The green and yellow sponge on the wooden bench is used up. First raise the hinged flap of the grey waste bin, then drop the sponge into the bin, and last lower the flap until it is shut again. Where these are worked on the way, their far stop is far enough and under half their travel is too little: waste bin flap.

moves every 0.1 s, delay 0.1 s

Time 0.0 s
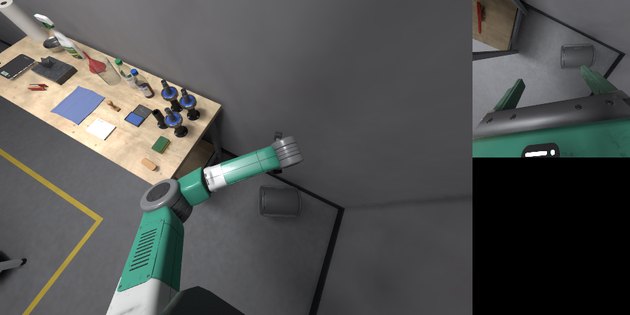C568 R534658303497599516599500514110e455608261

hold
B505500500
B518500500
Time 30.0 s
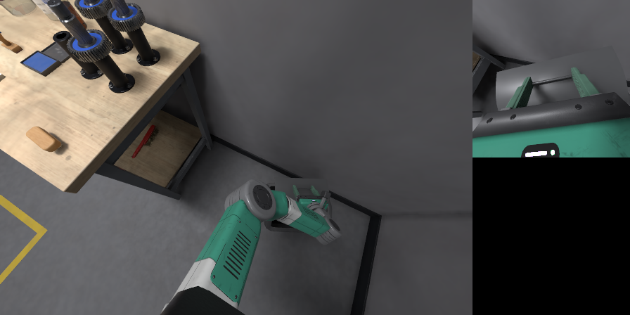C568 R580689287503564577600500496075e509603260

R500504503498500500500
R500509507495500500497
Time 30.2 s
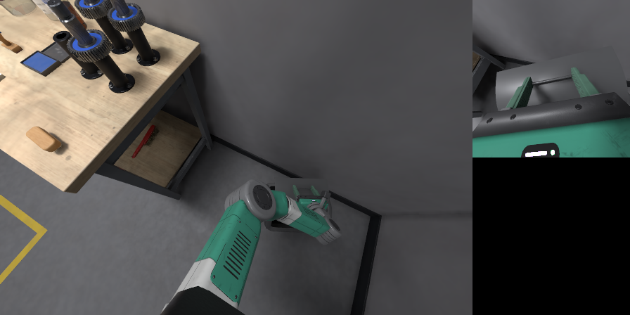C568 R580689287503564576600500496075e509603260

R501516510491500500500
R501521511489499500500
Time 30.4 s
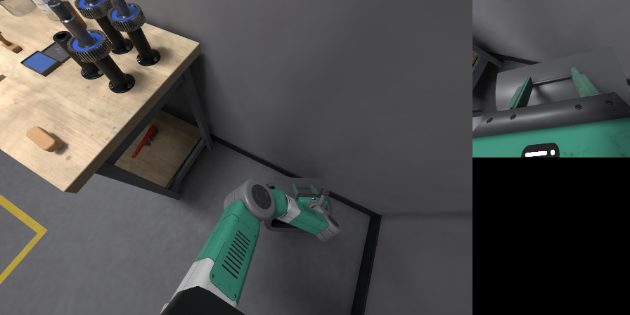C568 R581692288503568573600500496075e508604260

R500524510489499501500
R500525508489500501500
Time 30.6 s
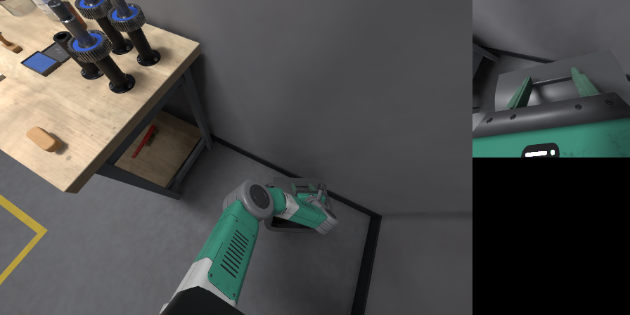C568 R581696291503574567600500496075e508604260

R500526505489500501500
R500527502488499501500
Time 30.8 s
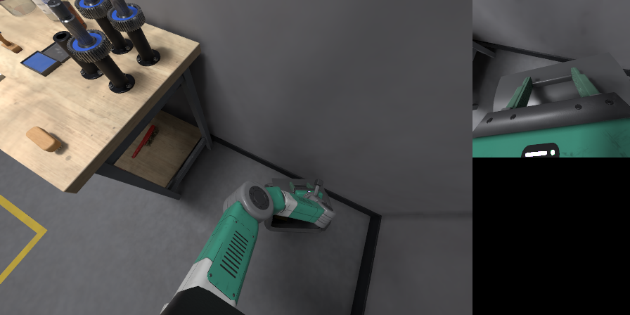C568 R581701293503579561600499495075e508605259

R500527499488499501500
R500526496489499501497
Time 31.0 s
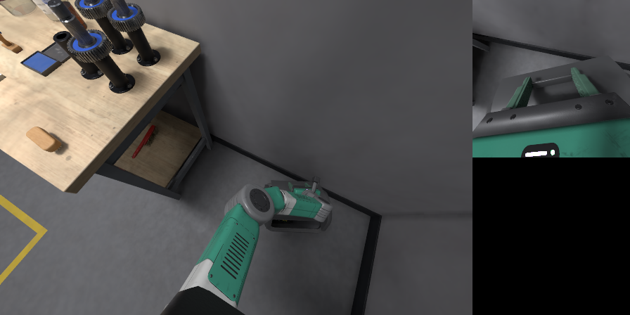C568 R581707293503584554600499496075e508607257

R500521495491500501500
R500516495493500501500
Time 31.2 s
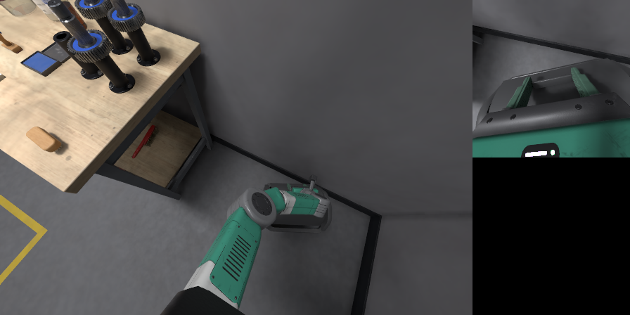C568 R581712292502588548600499496075e510608255

R500508497
hold
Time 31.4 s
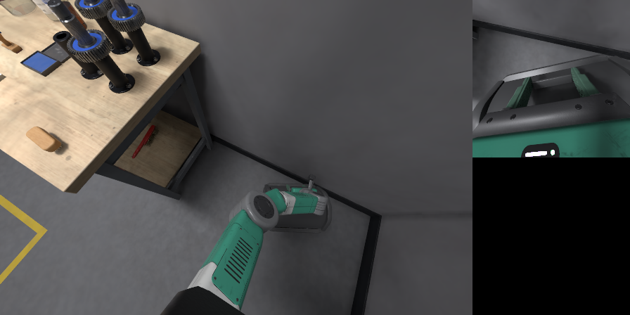C568 R581715292502590544600499496075e511610253

hold
R500500499500500500535
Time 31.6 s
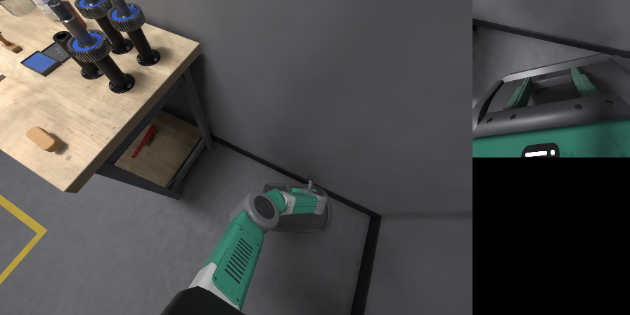C568 R581715291502590544600499496075e512610253

hold
hold
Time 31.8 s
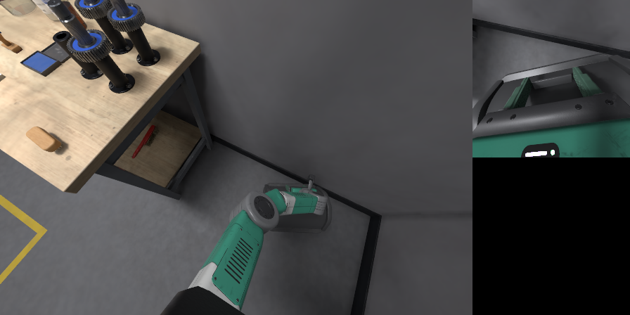C568 R581715291502590543600499496092e512610253

hold
R500498501
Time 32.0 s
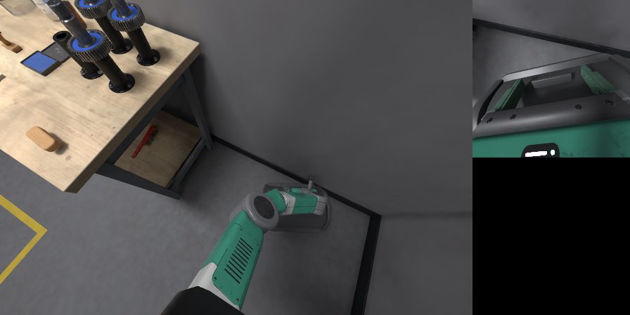C568 R581715291502590544600499496110e511610253

R500490500
R500479499e491489515
